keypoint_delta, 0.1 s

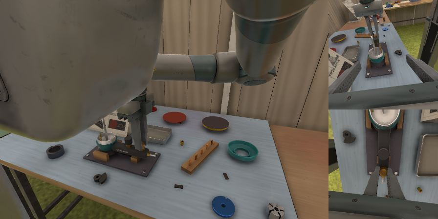R -86 350 485, 1 100 -1, 48 1 88, 20. L -349 302 554, 84 41 -35, -39 0 -92, 128. Base. Camera 431, -1 42 91, 100 2 0

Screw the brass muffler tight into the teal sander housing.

R500500500493499487507500514 L500500500 B500500500
